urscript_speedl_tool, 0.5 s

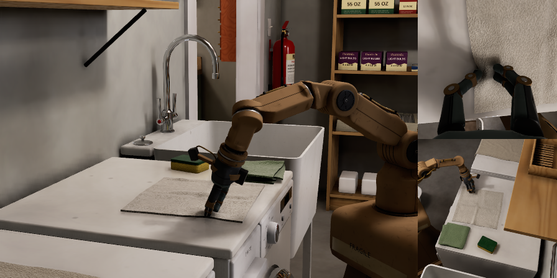R 2 398 1179, -33 92 22, 29 -12 95, 17, tips 0 -16 122, 10 16 123, -10 16 123. Camera 415, 0 20 98, 100 1 0

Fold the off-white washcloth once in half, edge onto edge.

speedl(in_tool([0.000, 0.014, 0.002, 0.00, 0.00, 0.00]), a=5)
rq_move(247)
set_thumb([0.000, 0.013, 0.000])
set_index([0.000, -0.010, 0.000])
set_middle([0.000, -0.011, -0.001])
